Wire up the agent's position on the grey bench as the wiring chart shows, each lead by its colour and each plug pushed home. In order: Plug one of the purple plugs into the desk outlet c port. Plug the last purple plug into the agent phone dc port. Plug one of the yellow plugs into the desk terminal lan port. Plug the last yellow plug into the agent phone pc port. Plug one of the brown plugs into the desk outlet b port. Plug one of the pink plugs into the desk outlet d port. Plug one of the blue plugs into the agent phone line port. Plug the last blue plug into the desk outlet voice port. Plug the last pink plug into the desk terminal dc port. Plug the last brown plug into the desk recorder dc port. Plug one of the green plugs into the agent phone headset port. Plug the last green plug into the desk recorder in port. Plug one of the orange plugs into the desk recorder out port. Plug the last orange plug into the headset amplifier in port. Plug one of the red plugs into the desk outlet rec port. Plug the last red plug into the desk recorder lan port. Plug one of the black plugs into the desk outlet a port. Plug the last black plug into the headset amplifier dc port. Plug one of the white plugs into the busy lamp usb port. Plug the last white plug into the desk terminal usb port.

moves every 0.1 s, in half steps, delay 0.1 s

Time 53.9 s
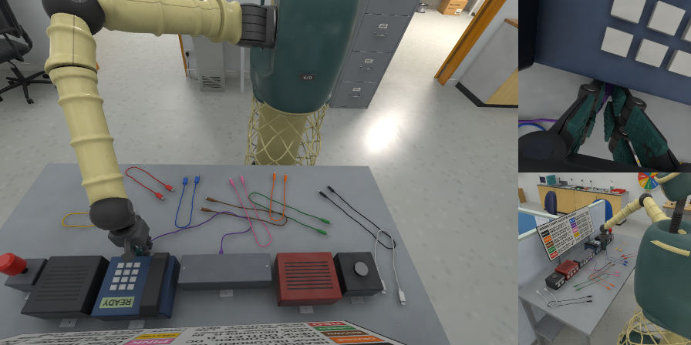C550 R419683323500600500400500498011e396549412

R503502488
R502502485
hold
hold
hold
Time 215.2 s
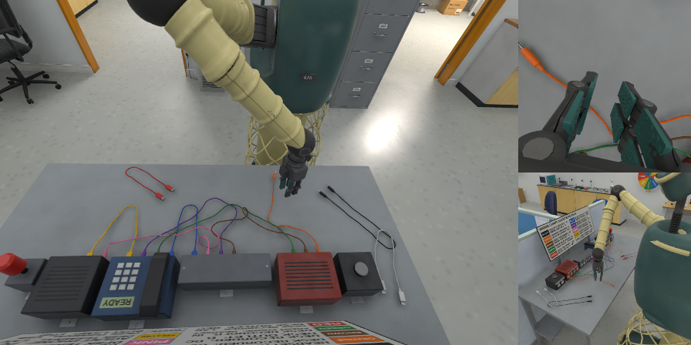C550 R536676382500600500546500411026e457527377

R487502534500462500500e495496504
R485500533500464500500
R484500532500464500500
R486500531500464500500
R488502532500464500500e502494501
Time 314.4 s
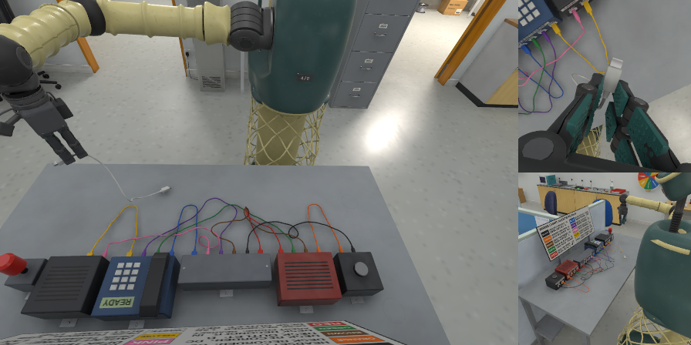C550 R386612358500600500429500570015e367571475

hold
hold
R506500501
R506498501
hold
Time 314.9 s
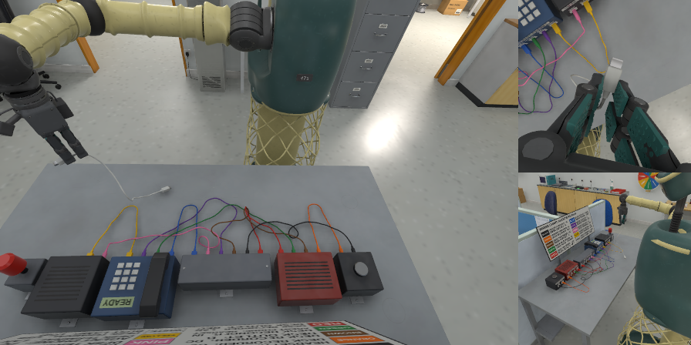C550 R387612358500600500429500570015e367571475

hold
hold
hold
hold
R493512496500498500500
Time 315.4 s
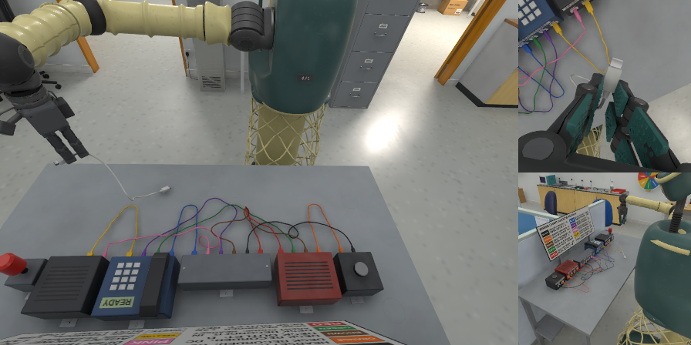C550 R387611358500600500429500570015e367571475

R484524491500494500500
R474538485500492500500
R465546480499490502500
R461548480499488502500
R463548481498488499500
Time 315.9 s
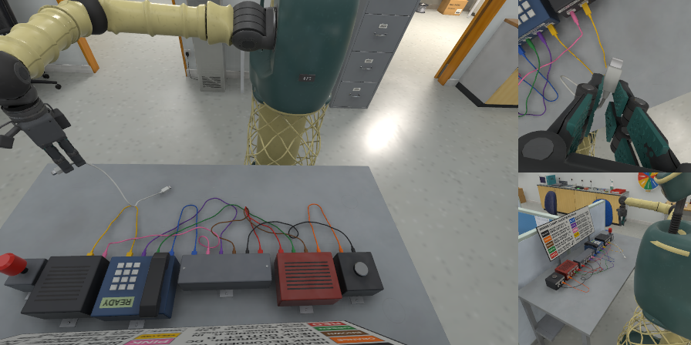C550 R381620354500600501424499565015e367570473

R465548480498488499500e502504489
R467550481499488502500
R471548478499488502500
R472544477497486501500
R474546478497486501500
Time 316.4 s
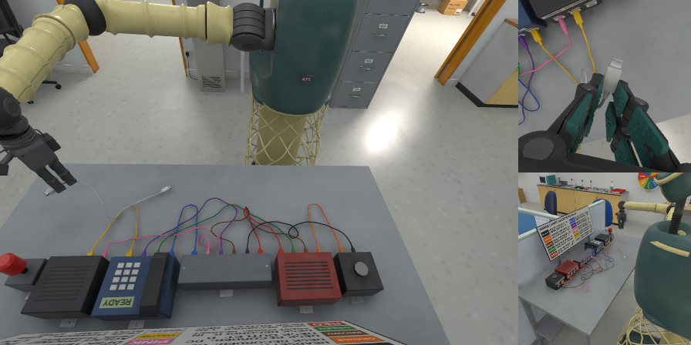C550 R371634348500600501417500556015e368568467

R475548479499486502500
R474548480499484502500
R476546481499482502500
R477548484499482502500
R478552482499482502500
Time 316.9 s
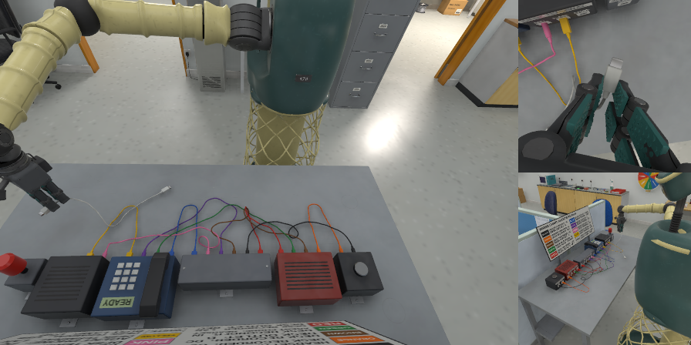C550 R361649342500600501409500543015e370565459

R480554483499480502500e509506461
R480554483499480502500
R479552485497480501500
R477550484498480499500
R479550481500478500500
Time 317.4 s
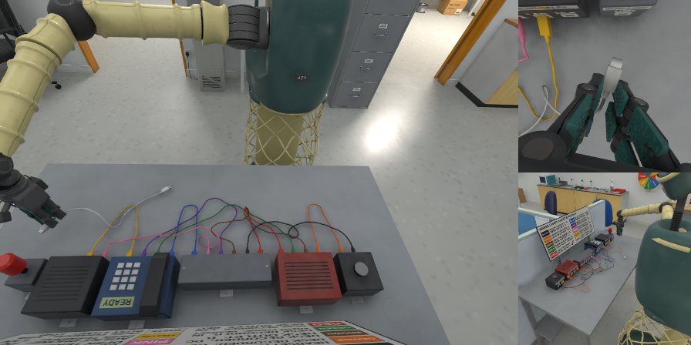C550 R353664337500600500403500525015e373565450

R482552480499476502500
R486554480499476502500
R490552482499476502500e518536446
R493546480499478502500
R497538477498484499500
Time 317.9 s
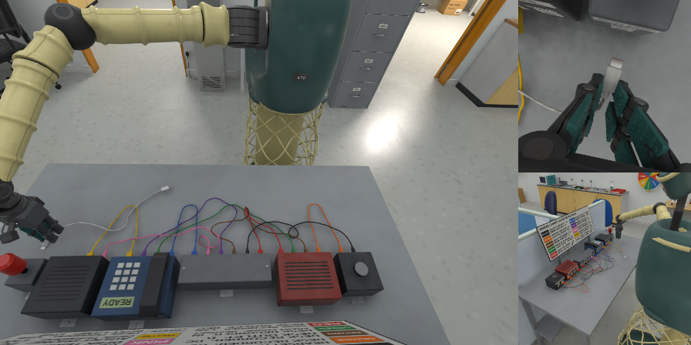C550 R348678332500600501400500503015e377568437

R501520475500492500500
R504506477
R505498487
hold
R506498501
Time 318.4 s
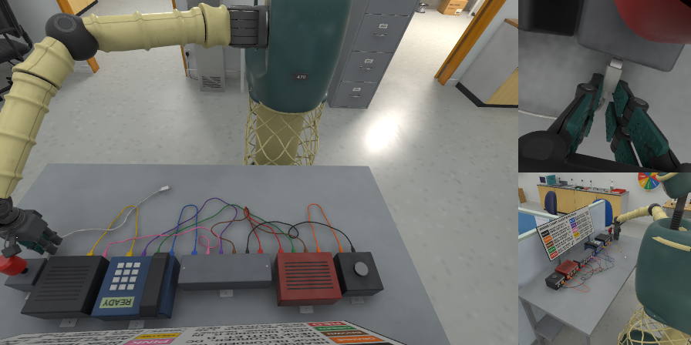C550 R347682326500600501400500497015e380569431

R506500501500498500500
hold
R501500503500500500500
hold
hold
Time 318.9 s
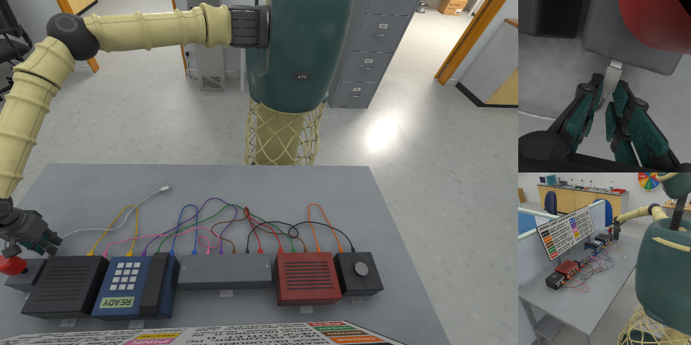C550 R348682325500600500400500497015e380570431

R500502504
R499502506
hold
hold
hold
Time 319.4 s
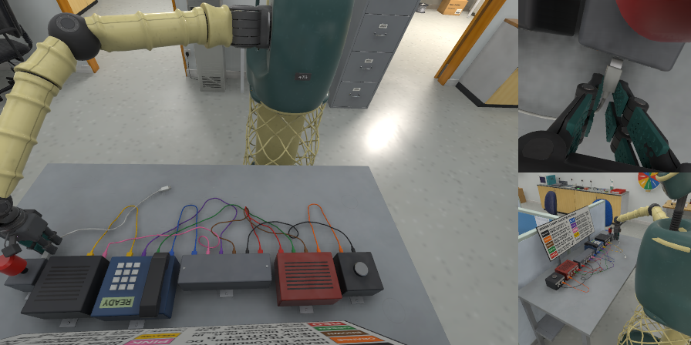C550 R347682326500600500400500497015e380570431

R503504499
R504504498
R505504496
hold
R504500500
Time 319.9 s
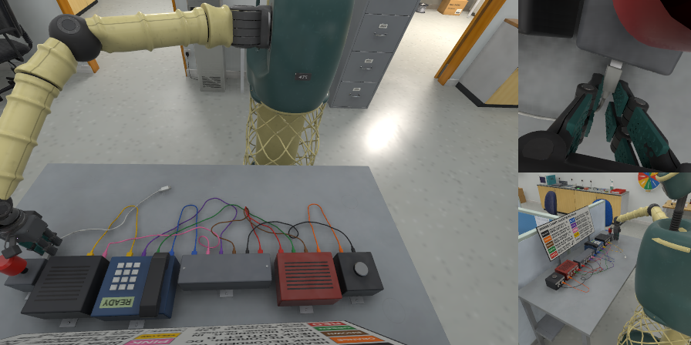C550 R347683325500600500400500497015e381571429

hold
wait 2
R504498500
R507498500
hold
hold
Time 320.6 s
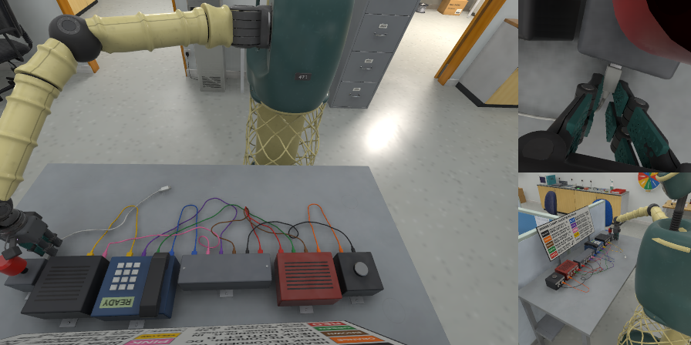C550 R348683325500600500400500497015e381570429

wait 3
R504498500
hold
R505498499
R504498498
R505498496
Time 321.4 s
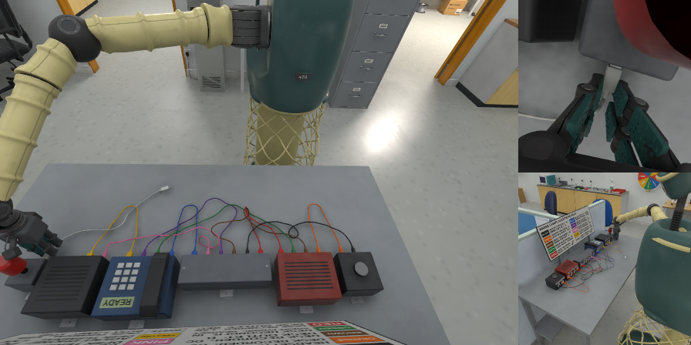C550 R348683324500600501400500497015e381570429

R506498494
R507498495
hold
hold
R506498494
R507498492
